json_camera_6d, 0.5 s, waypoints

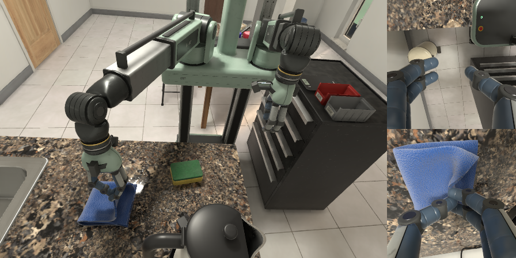R -214 168 564, 0 85 52, 100 2 -4, 0, tips 0 -1 141, 12 3 144, -12 4 144. L 226 -22 657, -8 72 69, 8 -68 73, 37, tips 0 28 145, 12 -26 146, -12 -27 147. Camera 1503, 8 -72 -69
{"right": {"position": [-0.214, 0.168, 0.564], "rotation": [0.046, -0.519, 0.853, 0.999, 0.022, -0.040], "gripper": 0.000, "thumb": [0.000, -0.001, 0.141], "index": [0.012, 0.003, 0.144], "middle": [-0.012, 0.004, 0.144]}, "left": {"position": [0.226, -0.022, 0.657], "rotation": [-0.993, -0.114, 0.006, 0.082, -0.683, 0.726], "gripper": 0.037, "thumb": [0.000, 0.028, 0.145], "index": [0.012, -0.026, 0.146], "middle": [-0.012, -0.027, 0.147]}}

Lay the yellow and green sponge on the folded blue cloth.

{"right": {"position": [-0.212, 0.165, 0.561], "rotation": [0.046, -0.520, 0.853, 0.999, 0.022, -0.040], "gripper": 0.000, "thumb": [0.000, 0.002, 0.142], "index": [0.012, -0.002, 0.144], "middle": [-0.012, -0.002, 0.144]}, "left": {"position": [0.226, -0.022, 0.657], "rotation": [-0.993, -0.114, 0.006, 0.082, -0.683, 0.725], "gripper": 0.037, "thumb": [0.000, 0.029, 0.146], "index": [0.012, -0.026, 0.147], "middle": [-0.012, -0.027, 0.147]}}
